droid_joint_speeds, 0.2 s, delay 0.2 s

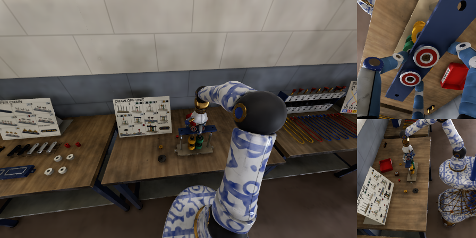R joints 22 21 25 101 -10 60 4, 503 -9 1075, 0 0 -100, 100 4 0, 77, tips 0 -23 147, 52 32 146, -44 33 147. Torso joints 591. Base. Camera 23 145 1621, 73 -6 -68, -8 -100 0

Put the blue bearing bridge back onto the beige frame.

[-0.01, 0.04, -0.01, 0.05, -0.02, -0.09, 0.02, 0.57, 0.000, 0.000, 0.000, 0.000, 0.000, 0.000, 0.000, 0.000, 0.000, 0.000, 0.000, 0.000, 0.00]
